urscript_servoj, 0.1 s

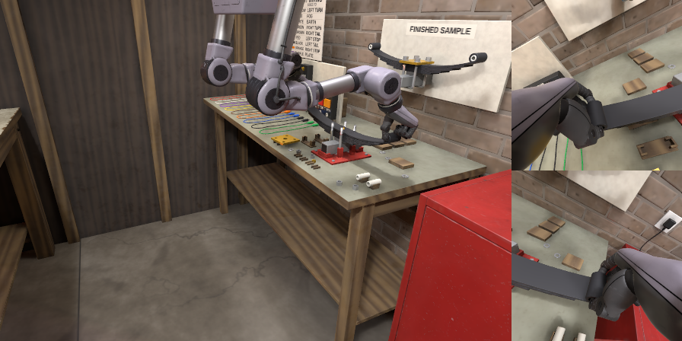R joints -21 -4 120 0 -63 8, 358 -239 990, -1 16 -99, 99 -14 -3, 0, tips 17 40 106, 21 49 107, 5 45 63, -12 43 55, -28 40 51. L joints -22 -4 121 2 -63 9, 354 235 993, 0 -19 -98, -99 -15 3, 0, tips 17 -42 106, 21 -52 107, 5 -45 63, -12 -43 56, -28 -40 51. Torso joints 758. Base. Camera -439 -984 1353, 37 83 -41, 91 -41 -1
servoj([-0.3626, -0.0719, 2.0957, 0.0034, -1.1045, 0.1439]) # right
rq_move(255) # right
set_thumb([0.017, 0.040, 0.106]) # right
set_index([0.021, 0.049, 0.107]) # right
set_middle([0.005, 0.045, 0.063]) # right
set_ring([-0.012, 0.043, 0.055]) # right
set_little([-0.028, 0.040, 0.051]) # right
servoj([-0.3780, -0.0664, 2.1164, 0.0300, -1.1062, 0.1635]) # left
rq_move(255) # left
set_thumb([0.017, -0.042, 0.106]) # left
set_index([0.021, -0.052, 0.107]) # left
set_middle([0.005, -0.045, 0.063]) # left
set_ring([-0.012, -0.043, 0.056]) # left
set_little([-0.028, -0.040, 0.051]) # left
set_torso([0.758])
set_base([0.000, 0.000, 0.0000])

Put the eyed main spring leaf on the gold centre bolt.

servoj([-0.3613, -0.0628, 2.0900, 0.0098, -1.0956, 0.1459]) # right
set_thumb([0.017, 0.054, 0.102]) # right
set_index([0.020, 0.031, 0.089]) # right
set_middle([0.005, 0.044, 0.063]) # right
set_ring([-0.012, 0.043, 0.056]) # right
set_little([-0.027, 0.040, 0.051]) # right
servoj([-0.3758, -0.0590, 2.1059, 0.0369, -1.0949, 0.1639]) # left
set_thumb([0.017, -0.054, 0.103]) # left
set_index([0.020, -0.035, 0.091]) # left
set_little([-0.027, -0.040, 0.051]) # left
